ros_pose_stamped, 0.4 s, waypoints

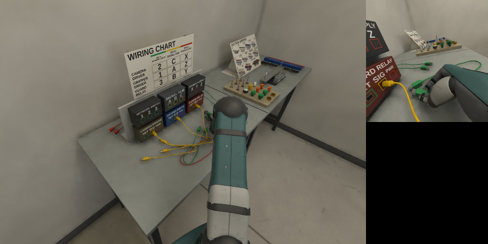R 669 -411 14, 81 8 -57, 10 -99 0, 0, tips 16 36 124, 16 55 125, 7 44 66. Base. Head -29 41. Camera 14 133 708, 66 -36 -66, -48 -88 0
pose: {position: {x: 0.6690, y: -0.4108, z: 0.0139}, orientation: {x: -0.886, y: -0.045, z: -0.461, w: 0.023}}
gripper: {position: 0.0000}
thumb: {thumb_x: 0.0161, thumb_y: 0.0361, thumb_z: 0.1238}
index: {index_x: 0.0161, index_y: 0.0548, index_z: 0.1254}
middle: {middle_x: 0.0067, middle_y: 0.0437, middle_z: 0.0655}
base: {forward: 0.0000, left: 0.0000, turn_left: 0.000}
head: {pan: -0.498, tilt: 0.719}

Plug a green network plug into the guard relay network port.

pose: {position: {x: 0.6681, y: -0.4104, z: 0.0196}, orientation: {x: -0.886, y: -0.044, z: -0.461, w: 0.023}}
thumb: {thumb_x: 0.0211, thumb_y: 0.0721, thumb_z: 0.1048}
index: {index_x: 0.0241, index_y: 0.0198, index_z: 0.1044}
middle: {middle_x: 0.0067, middle_y: 0.0449, middle_z: 0.0638}
base: {forward: -0.0001, left: 0.0000, turn_left: 0.000}
head: {pan: -0.497, tilt: 0.719}
